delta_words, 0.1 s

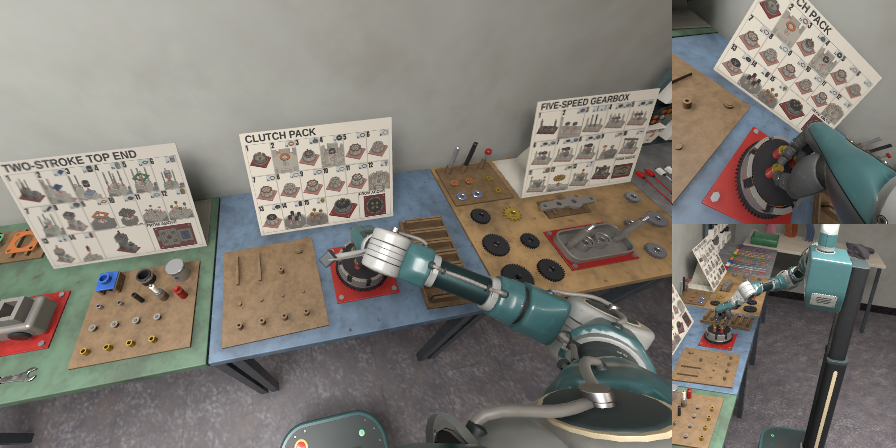R 54 622 361, -1 100 1, -16 -1 99, 1, tips 14 35 124, 16 57 125, 6 45 63, -10 43 56, -22 42 51. Base. Head -11 53. Camera 1526, 0 80 60, 100 0 0

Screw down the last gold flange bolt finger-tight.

R away 1 cw 28 close 1t502513496i501490496m500500500r500500500l500500500 B500500500
